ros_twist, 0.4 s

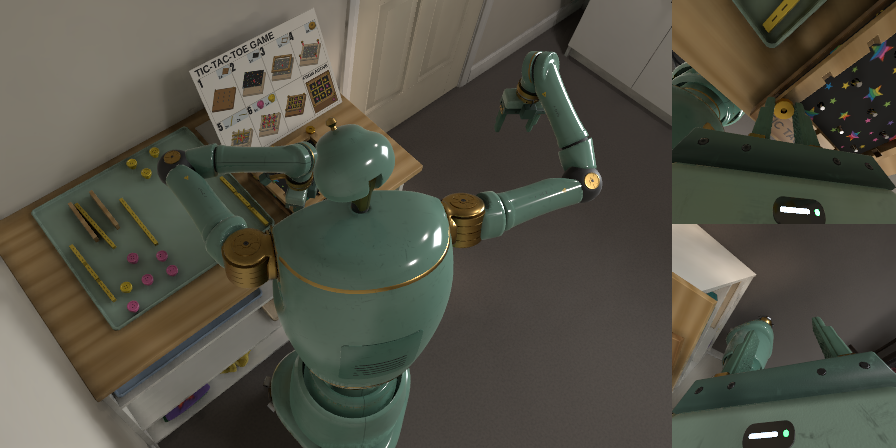R 405 -509 204, 0 0 -100, -17 -99 0, 75. L 356 83 59, 0 0 -100, 92 -40 0, 26. Base. Camera -499 257 1386, 50 -17 -85, -23 -97 5

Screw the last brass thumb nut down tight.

right_twist: {linear: {x: 0.000, y: 0.000, z: 0.000}, angular: {x: 0.00, y: 0.00, z: 0.00}}
right_gripper: {position: 0.075}
left_twist: {linear: {x: 0.001, y: 0.001, z: 0.000}, angular: {x: 0.00, y: 0.00, z: -0.94}}
left_gripper: {position: 0.022}
cmd_vel: {linear: {x: 0.000, y: 0.000}, angular: {z: 0.000}}
